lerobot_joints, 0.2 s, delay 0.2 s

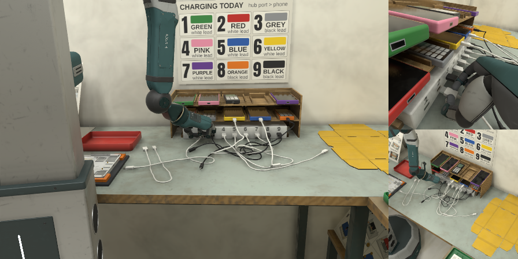R joints 66 67 120 -57 46, 295 -438 833, 54 -14 -83, -18 -98 5, 4, tips 18 33 106, 18 59 108, 7 45 62. Torso joints 766. Base. Camera -742 -263 1178, 95 -14 -29, -15 -99 -3
{"j1.pos": 65.7, "j2.pos": 66.8, "j3.pos": 119.5, "j4.pos": -56.7, "j5.pos": 45.8, "grip.pos": 5, "thumb_x.pos": 18.4, "thumb_y.pos": 32.8, "thumb_z.pos": 106.4, "index_x.pos": 18.1, "index_y.pos": 59.3, "index_z.pos": 107.8, "middle_x.pos": 6.6, "middle_y.pos": 45.0, "middle_z.pos": 62.3, "t1.pos": 766.1, "forward.pos": 0.0, "left.pos": 0.0, "turn_left.pos": 0.0}

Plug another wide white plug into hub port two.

{"j1.pos": 66.3, "j2.pos": 66.7, "j3.pos": 120.0, "j4.pos": -56.9, "j5.pos": 45.2, "grip.pos": 0, "thumb_x.pos": 19.5, "thumb_y.pos": 50.8, "thumb_z.pos": 95.3, "index_x.pos": 22.1, "index_y.pos": 41.4, "index_z.pos": 96.5, "middle_x.pos": 6.5, "middle_y.pos": 45.0, "middle_z.pos": 63.0, "t1.pos": 766.1, "forward.pos": 0.2, "left.pos": 0.0, "turn_left.pos": 0.0}
